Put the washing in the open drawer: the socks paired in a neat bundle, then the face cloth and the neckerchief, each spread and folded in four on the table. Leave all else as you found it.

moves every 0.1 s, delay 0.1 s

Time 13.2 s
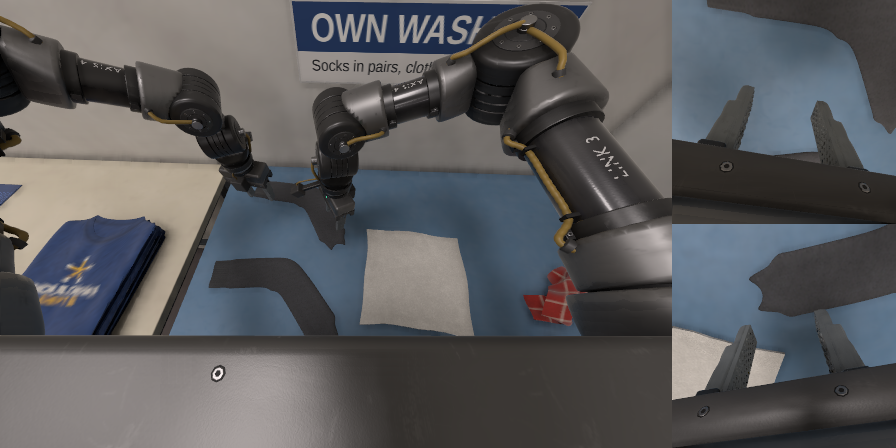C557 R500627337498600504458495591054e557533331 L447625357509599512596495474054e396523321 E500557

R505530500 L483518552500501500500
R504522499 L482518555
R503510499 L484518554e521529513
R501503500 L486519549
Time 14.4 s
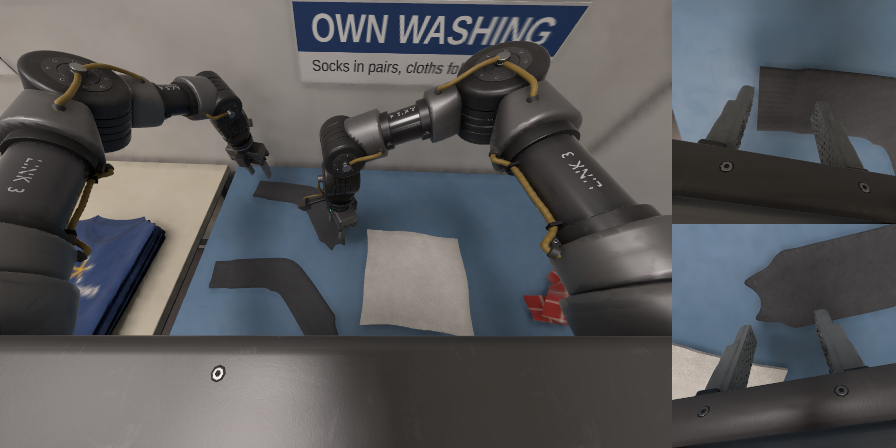C557 R502638337498600504458495591054e557541332 L436638391509599512596495473054e411543329 E500557

R494511494 L492511489500494500500
R493521492 L490520487500493500500
R494527494 L492526489500494500500
R497528496 L496526494
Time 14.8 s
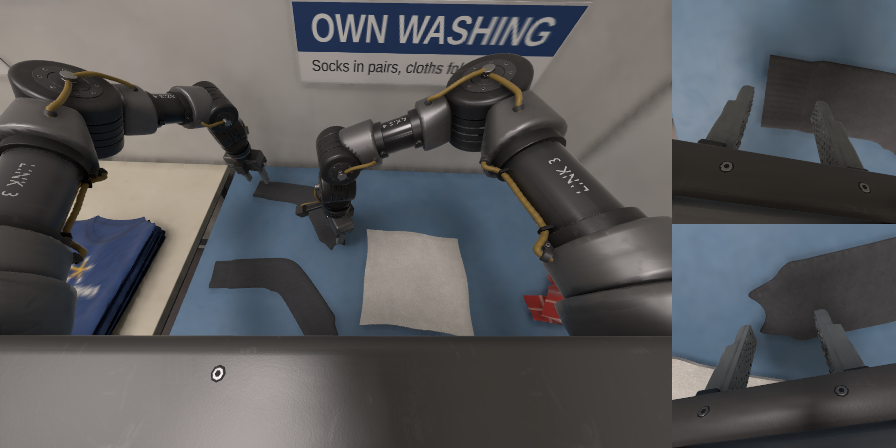C557 R500644334498600504458495591054e555545332 L433644388508599513598495480054e406545328 E500557

R499522499501501500500 L499521498
R500514499 L500514500
R500508499 L500508500
L500503500
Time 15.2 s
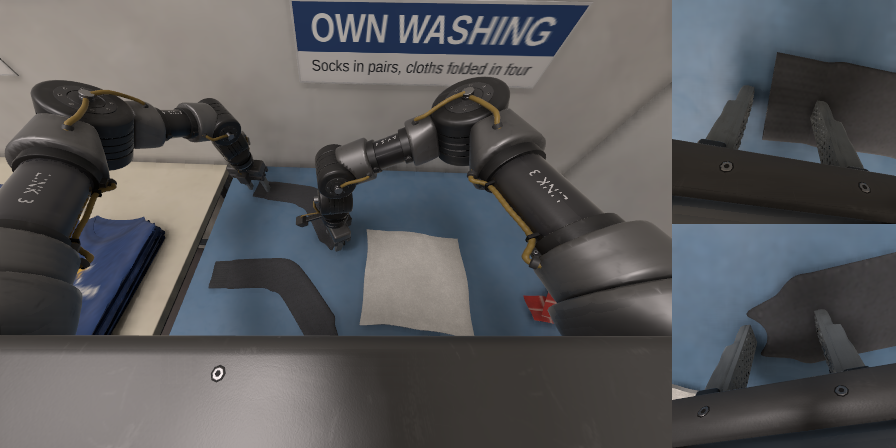C557 R499652334498600505459495591054e553552332 L432652386507599512598495482053e406551328 E500557

hold
hold
R499503501500500500493 L502502500500500500494
R498503503500500500481 L504502499500500500482
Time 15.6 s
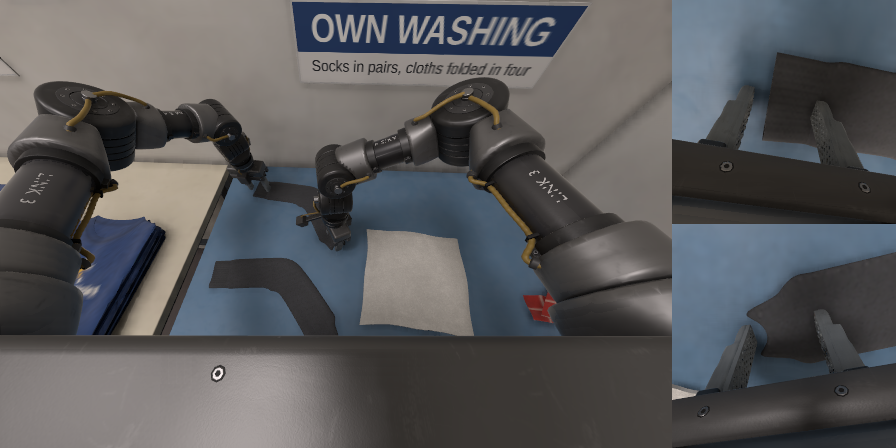C557 R499652334498600505459495591054e553552332 L432652387507599513598495482053e406552328 E500557

R496502507 L507502499
R496502508501500501490 L508502499500500499470
R497502507500500501490 L508502499
R498502506500500500490 L506502499500500500490
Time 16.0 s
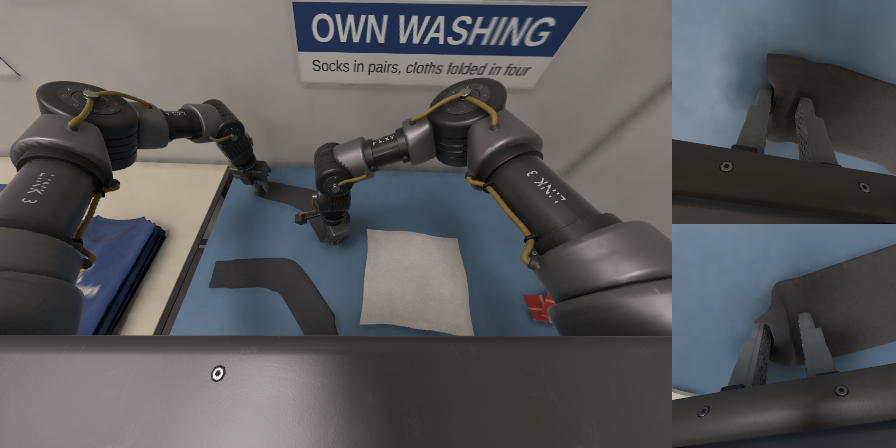C557 R498652336498600505459495591025e552552332 L435652386507599513598495482023e407552328 E500557

R497502507500500500490 L507502499499500500490
R498502507500500500491 L505502499499500500493
R498502506500500500492 L506503499500500500493
R498502505 L505503499
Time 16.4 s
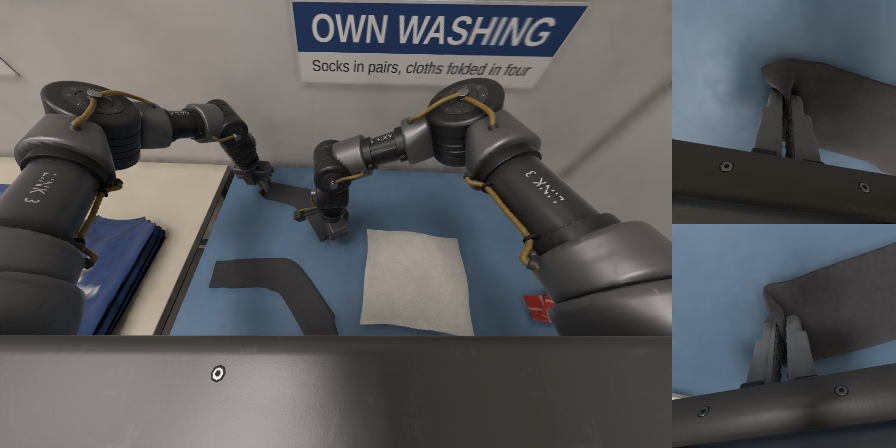C557 R497652338498600505459495591005e551552332 L437652386508599513598495482004e408552329 E500557

R499502504500500500495
hold
hold
hold
R500497500 L500497500
